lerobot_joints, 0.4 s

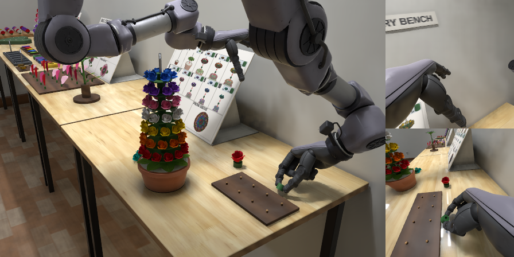R joints 26 -4 36 37 -82 -65, 364 -106 23, -60 9 -79, 33 93 -15, 2, tips 14 35 124, 22 61 125, 5 44 68, -12 41 60, -27 39 54. L joints -15 -7 117 43 -41 -30, 462 115 256, 45 -49 -75, -82 11 -56, 96, tips 15 12 123, 26 -105 124, 5 -106 125, -16 -106 122, -40 -102 103. Torso joints 587. Base. Camera -211 -575 468, 51 76 -39, 83 -56 0
{"right_j1.pos": 25.7, "right_j2.pos": -4.2, "right_j3.pos": 35.9, "right_j4.pos": 36.6, "right_j5.pos": -82.3, "right_j6.pos": -64.9, "right_grip.pos": 3, "right_thumb_x.pos": 14.5, "right_thumb_y.pos": 35.0, "right_thumb_z.pos": 124.1, "right_index_x.pos": 21.7, "right_index_y.pos": 61.4, "right_index_z.pos": 125.3, "right_middle_x.pos": 5.0, "right_middle_y.pos": 43.6, "right_middle_z.pos": 67.6, "right_ring_x.pos": -11.6, "right_ring_y.pos": 41.4, "right_ring_z.pos": 59.7, "right_little_x.pos": -27.4, "right_little_y.pos": 38.8, "right_little_z.pos": 54.2, "left_j1.pos": -15.3, "left_j2.pos": -7.1, "left_j3.pos": 117.2, "left_j4.pos": 43.3, "left_j5.pos": -41.1, "left_j6.pos": -29.9, "left_grip.pos": 100, "left_thumb_x.pos": 15.0, "left_thumb_y.pos": 12.0, "left_thumb_z.pos": 123.1, "left_index_x.pos": 25.9, "left_index_y.pos": -105.5, "left_index_z.pos": 124.4, "left_middle_x.pos": 5.0, "left_middle_y.pos": -106.2, "left_middle_z.pos": 125.3, "left_ring_x.pos": -16.1, "left_ring_y.pos": -106.3, "left_ring_z.pos": 121.7, "left_little_x.pos": -39.7, "left_little_y.pos": -102.1, "left_little_z.pos": 103.2, "t1.pos": 587.1, "forward.pos": 0.0, "left.pos": 0.0, "turn_left.pos": 0.0}

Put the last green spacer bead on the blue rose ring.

{"right_j1.pos": 20.8, "right_j2.pos": -4.5, "right_j3.pos": 50.2, "right_j4.pos": 35.6, "right_j5.pos": -89.3, "right_j6.pos": -59.2, "right_grip.pos": 0, "right_thumb_x.pos": 15.5, "right_thumb_y.pos": 39.2, "right_thumb_z.pos": 123.1, "right_index_x.pos": 20.7, "right_index_y.pos": 57.0, "right_index_z.pos": 124.0, "right_middle_x.pos": 5.0, "right_middle_y.pos": 43.6, "right_middle_z.pos": 67.7, "right_ring_x.pos": -11.5, "right_ring_y.pos": 41.6, "right_ring_z.pos": 59.5, "right_little_x.pos": -27.1, "right_little_y.pos": 38.6, "right_little_z.pos": 53.5, "left_j1.pos": -15.4, "left_j2.pos": -7.2, "left_j3.pos": 117.2, "left_j4.pos": 43.3, "left_j5.pos": -41.1, "left_j6.pos": -29.9, "left_grip.pos": 100, "left_thumb_x.pos": 15.0, "left_thumb_y.pos": 11.9, "left_thumb_z.pos": 123.1, "left_index_x.pos": 25.9, "left_index_y.pos": -105.4, "left_index_z.pos": 124.4, "left_middle_x.pos": 5.0, "left_middle_y.pos": -106.2, "left_middle_z.pos": 125.3, "left_ring_x.pos": -16.1, "left_ring_y.pos": -106.3, "left_ring_z.pos": 121.7, "left_little_x.pos": -39.7, "left_little_y.pos": -102.0, "left_little_z.pos": 103.2, "t1.pos": 587.2, "forward.pos": -0.2, "left.pos": 0.2, "turn_left.pos": 0.0}
